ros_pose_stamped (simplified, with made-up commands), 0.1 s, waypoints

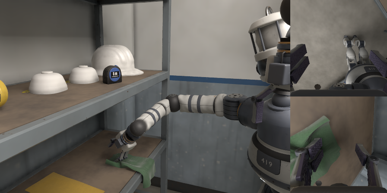R 491 -486 793, 27 -64 -72, 27 -66 70, 72. L 339 221 1134, 0 0 -100, 0 -100 0, 120. Camera 749 501 1309, -38 -90 -23, -92 39 0
right_pose: {position: {x: 0.4915, y: -0.4863, z: 0.7932}, orientation: {x: 0.909, y: 0.182, z: 0.078, w: 0.368}}
right_gripper: {position: 0.0716}
left_pose: {position: {x: 0.3387, y: 0.2206, z: 1.1343}, orientation: {x: 1.000, y: 0.001, z: 0.000, w: 0.000}}
left_gripper: {position: 0.1200}

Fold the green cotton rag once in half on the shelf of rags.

right_pose: {position: {x: 0.4582, y: -0.4650, z: 0.7915}, orientation: {x: 0.910, y: 0.181, z: 0.073, w: 0.367}}
right_gripper: {position: 0.0724}
left_pose: {position: {x: 0.3388, y: 0.2205, z: 1.1343}, orientation: {x: 1.000, y: 0.001, z: 0.000, w: 0.000}}
